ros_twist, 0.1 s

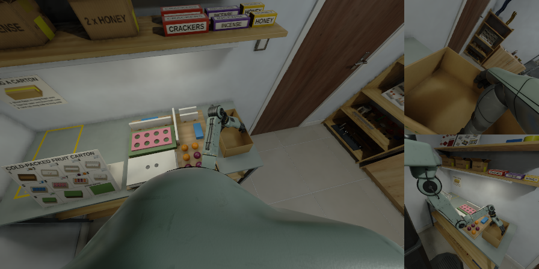R 578 -305 103, 0 0 -100, 1 -100 0, 115, tips 18 -16 144, 27 137 142, 6 129 145, -16 137 139. Base. Head -12 57. Camera 98 -14 871, 53 -11 -84, -20 -98 0

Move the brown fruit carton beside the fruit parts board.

twist: {linear: {x: 0.000, y: 0.000, z: -0.057}, angular: {x: 0.00, y: 0.00, z: 0.00}}
gripper: {position: 0.115}
thumb: {thumb_x: 0.000, thumb_y: 0.000, thumb_z: 0.000}
index: {index_x: 0.000, index_y: 0.000, index_z: 0.000}
middle: {middle_x: 0.000, middle_y: 0.000, middle_z: 0.000}
ring: {ring_x: 0.000, ring_y: 0.000, ring_z: 0.000}
cmd_vel: {linear: {x: 0.000, y: 0.000}, angular: {z: 0.00}}
head: {pan: 0.00, tilt: 0.00}
